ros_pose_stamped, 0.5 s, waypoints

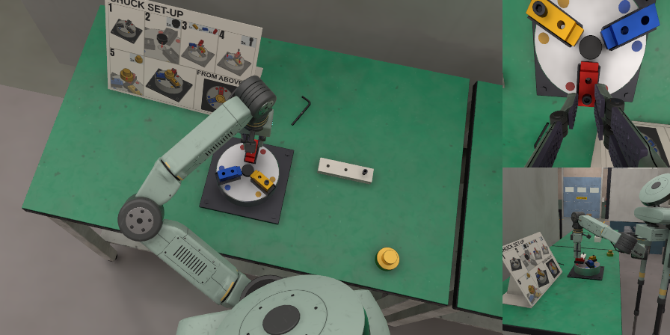R 658 -36 969, 0 0 -100, 30 95 0, 22. Base. Camera 124 72 2256, 34 -7 -94, -16 -99 1
pose: {position: {x: 0.6576, y: -0.0364, z: 0.9689}, orientation: {x: -0.152, y: -0.988, z: 0.000, w: 0.000}}
gripper: {position: 0.0217}
base: {forward: 0.0000, left: 0.0000, turn_left: 0.000}

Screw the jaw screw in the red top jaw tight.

pose: {position: {x: 0.6589, y: -0.0365, z: 0.9686}, orientation: {x: 0.331, y: -0.944, z: 0.000, w: 0.001}}
base: {forward: -0.0002, left: 0.0000, turn_left: 0.000}
